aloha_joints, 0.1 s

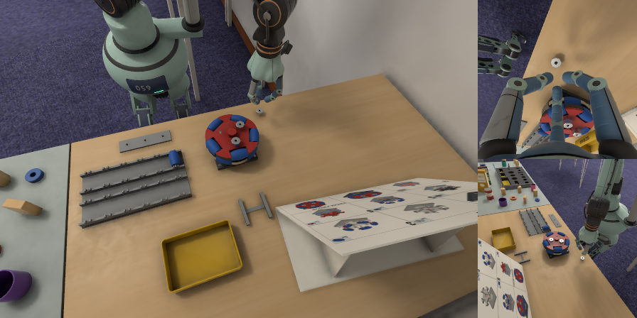R joints -49 25 99 -10 50 48, 312 379 83, 0 0 -100, 99 13 0, 18, tips 0 -16 147, 15 9 147, -15 8 147. Torso joints 212. Base. Camera 791 215 572, -49 11 -86, 17 98 3
[-0.861, 0.441, 1.728, -0.174, 0.870, 0.833, 0.12, 0.000, -0.016, 0.147, 0.015, 0.009, 0.147, -0.015, 0.008, 0.147, 0.212, 0.000, 0.000, 0.000]

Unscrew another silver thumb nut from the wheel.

[-0.815, 0.416, 1.688, -0.158, 0.929, 1.224, 0.07, 0.000, -0.014, 0.146, 0.013, 0.007, 0.145, -0.012, 0.007, 0.145, 0.212, 0.000, 0.000, 0.000]
